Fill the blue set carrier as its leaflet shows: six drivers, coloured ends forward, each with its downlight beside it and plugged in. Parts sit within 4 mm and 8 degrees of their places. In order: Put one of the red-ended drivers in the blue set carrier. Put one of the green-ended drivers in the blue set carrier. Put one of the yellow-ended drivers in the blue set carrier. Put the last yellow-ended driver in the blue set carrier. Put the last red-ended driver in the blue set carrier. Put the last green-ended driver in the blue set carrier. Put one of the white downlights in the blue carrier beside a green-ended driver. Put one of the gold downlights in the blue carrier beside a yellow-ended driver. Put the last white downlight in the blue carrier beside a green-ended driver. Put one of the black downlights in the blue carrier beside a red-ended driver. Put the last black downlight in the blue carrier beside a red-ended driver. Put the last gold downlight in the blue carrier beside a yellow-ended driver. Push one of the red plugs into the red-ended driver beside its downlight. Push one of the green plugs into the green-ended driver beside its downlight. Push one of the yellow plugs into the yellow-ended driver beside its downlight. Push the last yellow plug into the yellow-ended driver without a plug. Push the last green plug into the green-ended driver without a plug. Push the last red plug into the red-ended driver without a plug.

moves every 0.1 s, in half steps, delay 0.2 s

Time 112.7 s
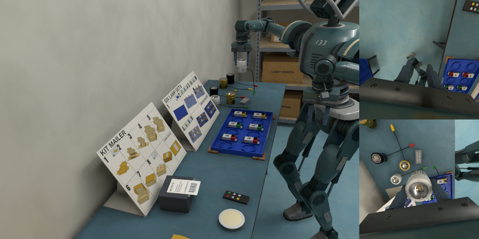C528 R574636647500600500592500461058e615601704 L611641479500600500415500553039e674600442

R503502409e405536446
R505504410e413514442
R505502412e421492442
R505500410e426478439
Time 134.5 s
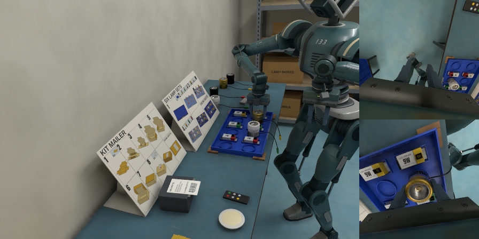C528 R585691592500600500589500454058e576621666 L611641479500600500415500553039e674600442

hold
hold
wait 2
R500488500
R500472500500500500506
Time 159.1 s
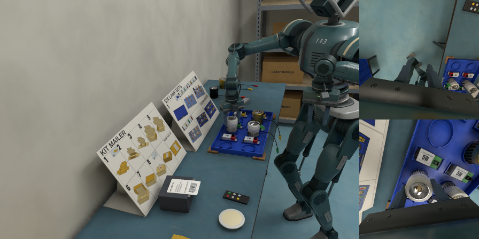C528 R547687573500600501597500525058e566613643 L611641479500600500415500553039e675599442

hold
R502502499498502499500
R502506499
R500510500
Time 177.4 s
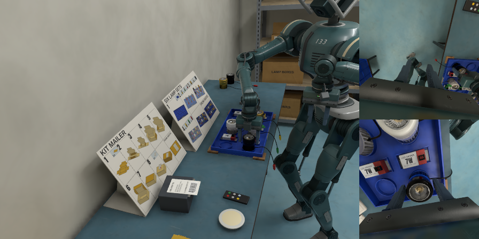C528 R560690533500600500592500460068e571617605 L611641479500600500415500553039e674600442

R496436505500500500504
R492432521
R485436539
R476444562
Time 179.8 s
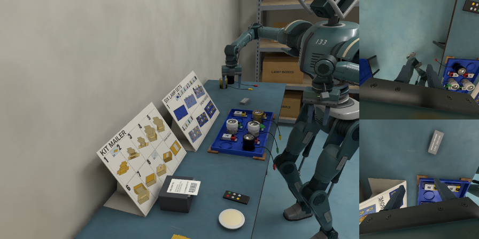C528 R559665648500600500600500492076e610600702 L611641479500600500415500553039e674600442

R515506608
R517508607
R518508605
R520510604
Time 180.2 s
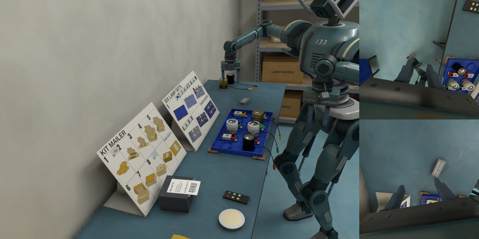C528 R562666671500600500600500495076e627599708 L611641479500600500415500553039e674600442

R520510606500498500504e553502505 Le500498500
R518510605
R516512604502500501497
R518512605
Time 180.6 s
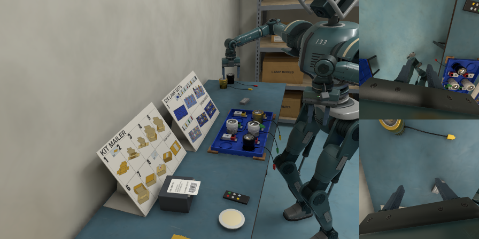C528 R565668691500600500600500496080e636599709 L611641479500600500415500553039e674600442

R518508605e519504499 Le500498500
R517508607
R517510607
R518510605
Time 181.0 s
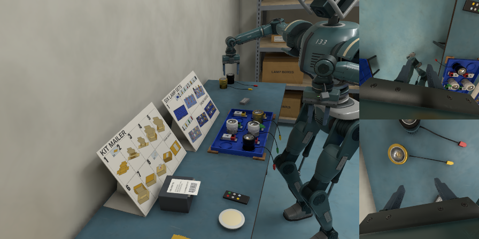C528 R570671716500600500600500495077e642599709 L611641479500600500415500553039e674600442

R518508605
R517510601
R513514591
R505524568
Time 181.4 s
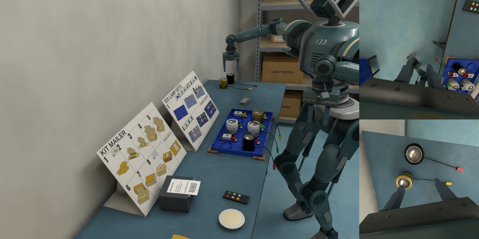C528 R573673738500600500600500495077e640599709 L611641479500600500415500553039e674600442

R501532546
R499530527
R499522516
hold
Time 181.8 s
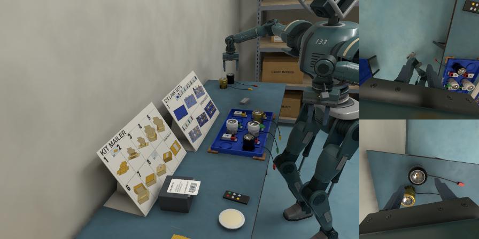C528 R574678749500600500600500495077e632600708 L611641479500600500415500553039e674600442

R499504502
hold
hold
hold
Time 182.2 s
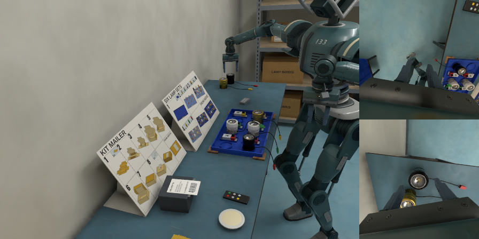C528 R574680750500600501600500495077e631600708 L611641479500600500415500553039e674600442

R500506500
R500514500
R498526501
R498536501501500498503
R498542501
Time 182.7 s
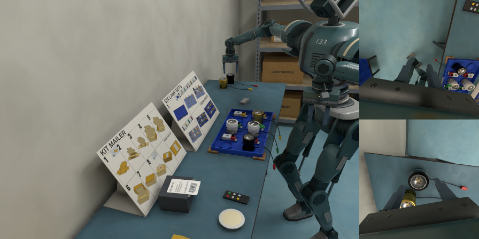C528 R574682750500600500600500495077e630600708 L611641479500600500415500553039e674600442

R498540501500500500497
R500530500
R500518500500500500500
R500508500
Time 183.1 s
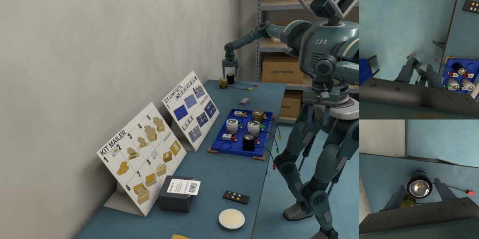C528 R573691751500600500600500495074e624601707 L611641479500600500415500553039e674600442

hold
hold
R500500500
hold
hold
R500500500500500500495
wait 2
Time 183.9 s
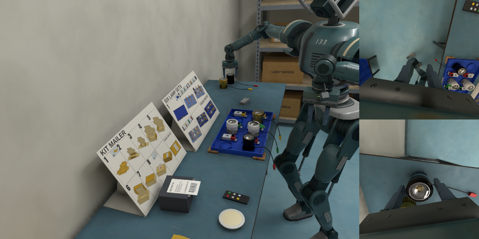C528 R574692751500600500600500495074e623602707 L611641479500600500415500553039e674600442

R500500500500500500495
hold
R500500500500500500495
hold
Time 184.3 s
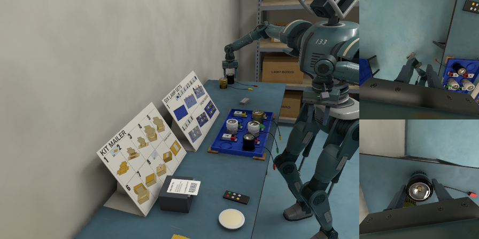C528 R574692751500600500600500495064e623602707 L611641479500600500415500553039e674600442

R500500500500500500495
hold
R500500500500500500495
hold
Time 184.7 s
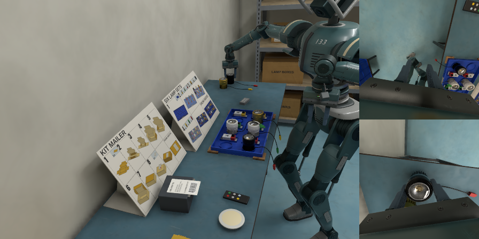C528 R574692751500600501600500495058e623602707 L611641479500600500415500553039e674600442

R500500500500500500504
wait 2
R501496498
R502490499
R505482497
R507472496
R513462491498500499500
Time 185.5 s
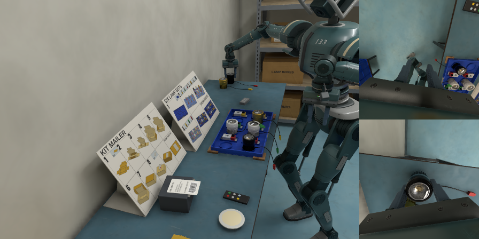C528 R574690750500600501600500495058e625601707 L611641479500600500415500553039e674600442

R516452488
R523440484
R528430481e569492505
R533426478
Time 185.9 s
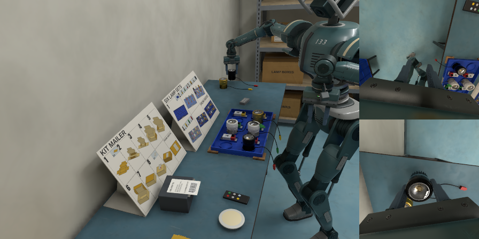C528 R577682748500600500600500495058e632599708 L611641479500600500415500553039e674600442

R536426475500500500500
R541428472
R542430470e562490493
R542428470
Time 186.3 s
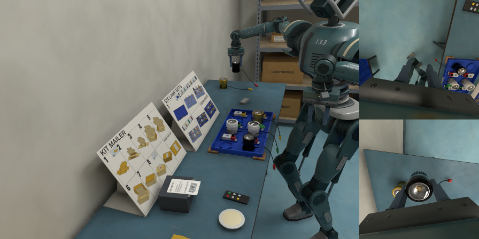C528 R585664743500600501600500495058e650596708 L611641479500600500415500553039e674600442

R541428472
R537430473
R530430469
R519438464e526490491
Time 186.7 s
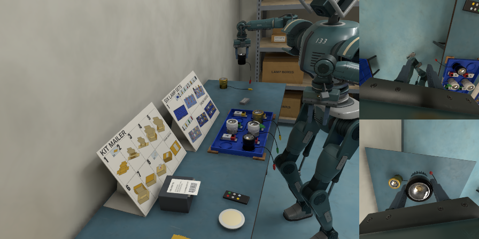C528 R593651738500600501600500495058e660594707 L611641479500600500415500553039e675599442

R508446459
R495454451
R486462442
R476476431e491502504
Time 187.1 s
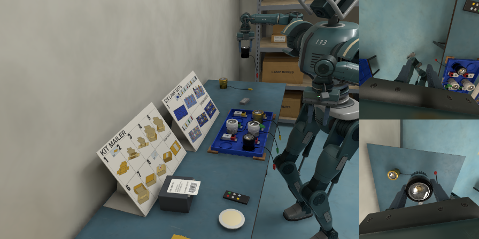C528 R596637728500600501600500495058e666591704 L611641479500600500415500553039e674600442

R471484421
R466490415
R464494415
R463496412
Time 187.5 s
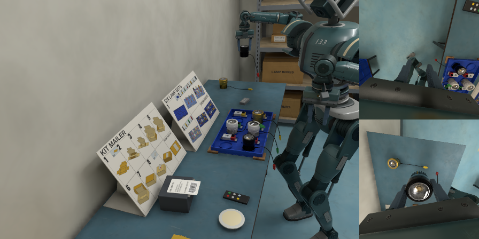C528 R591633714501600501600499495058e665591705 L611641479500600500415500553039e674600442

R465496413e457508511
R465498413
R461496410
R463496410
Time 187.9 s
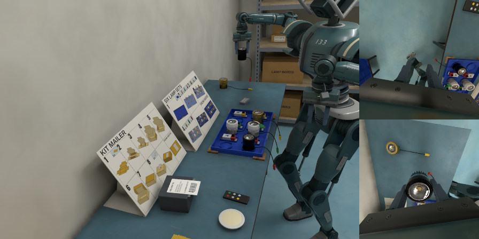C528 R583632694500600501600500495058e655591707 L611641479500600500415500553039e674600442

R465496411
R465496413
R463496410
R461496410
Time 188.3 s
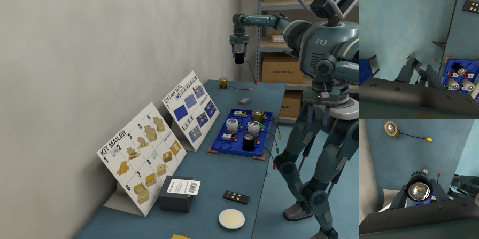C528 R575631675501600500600499495058e640593709 L611641479500600500415500553039e674600442

R463496410500498500500
R465496411
R466496409500496500500e403516470
R466496409
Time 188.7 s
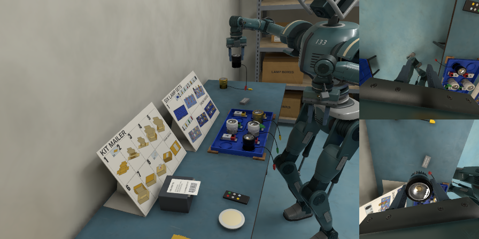C528 R567631656501600501600499496058e619598705 L611641479500600500415500553039e674600442

R465496411499496502500e406510456
R467498411498494501500
R468494410498494501500
R468496408500494500500e420490439
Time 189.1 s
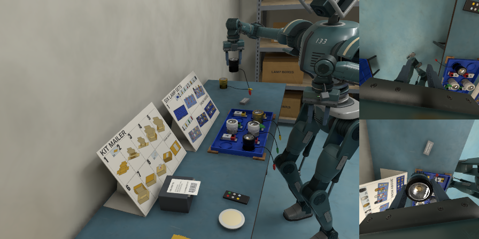C528 R560630637500600500600500499058e599600696 L611641479500600500415500553039e674600442

R468496410500494500500e430472438 Le498500499
R468496408500494500500e439464437
R468496408499494502500
R468496410499494502500e448478429
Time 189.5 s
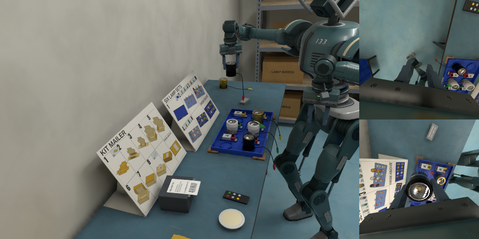C528 R553629617501600501600499504058e583596682 L611641479500600500415500553039e674600442

R468496410498494501500e455468427
R470496410498494499500
R470496410500492500500
R470498410499492502500
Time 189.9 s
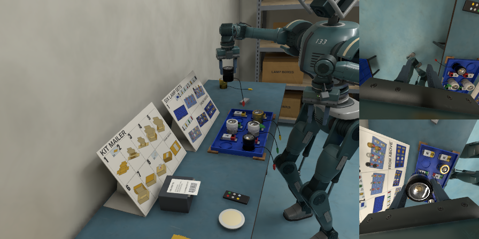C528 R547629598501600500600499508058e573591666 L611641479500600500415500553039e674600442

R473500413
R483500416499496502500
R490502420500496500500
R497504422
